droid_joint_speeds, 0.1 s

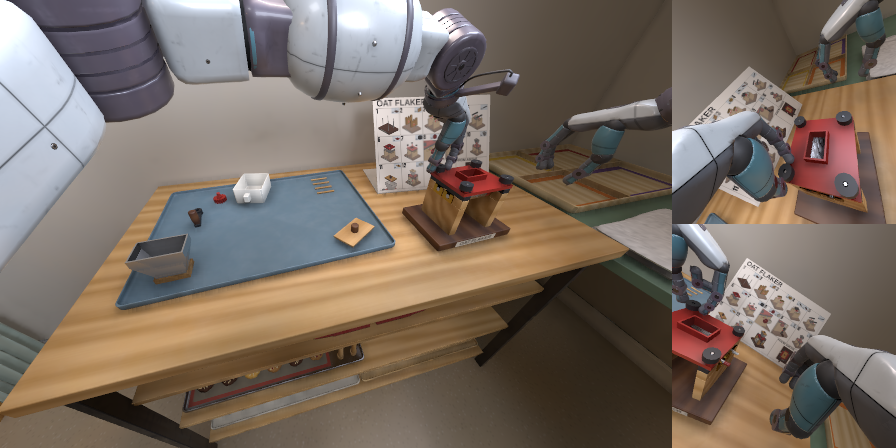R joints 138 89 -86 100 91 -62 7, 704 -590 166, 11 5 -99, 99 11 11, 45, tips 22 25 153, 29 90 155, 6 91 154. L joints 147 2 -98 80 87 -57 42, 760 -323 169, 0 0 -100, -74 67 0, 7, tips 7 -39 153, 37 -77 155, 9 -56 86. Torso joints 277. Camera 264 -9 397, 78 -8 -62, -11 -99 0

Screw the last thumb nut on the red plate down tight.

[0.00, 0.00, 0.00, 0.00, 0.00, 0.00, 0.00, 0.62, 0.000, 0.000, 0.000, 0.000, 0.000, 0.000, 0.000, 0.000, 0.000, 0.00, 0.00, 0.00, 0.00, 0.00, 0.00, 0.00, 0.87, 0.016, -0.012, 0.001, -0.023, 0.007, 0.001, 0.000, 0.000, 0.000, 0.000]
